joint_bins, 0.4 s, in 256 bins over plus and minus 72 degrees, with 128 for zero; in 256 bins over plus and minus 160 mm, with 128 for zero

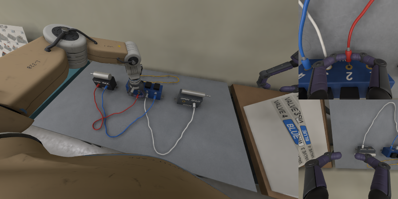R joints 148 30 -131 99 -76 45 58, 380 -298 329, 1 0 -100, 0 100 0, 30, tips 0 -24 130, 0 23 130. L joints 92 13 -115 71 -67 10 60, 454 190 34, 0 0 -100, -2 100 0, 7, tips 0 13 129, 0 -11 130. Torso joints 562. Base. Head 14 54. Camera 90 17 561, 56 15 -81, 25 -97 0

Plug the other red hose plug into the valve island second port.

128 128 128 128 128 128 128 61 128 128 128 128 128 128 128 124 126 119 128 132 123 0 128 128 128 128 128 128 128 128 128 128 128 128
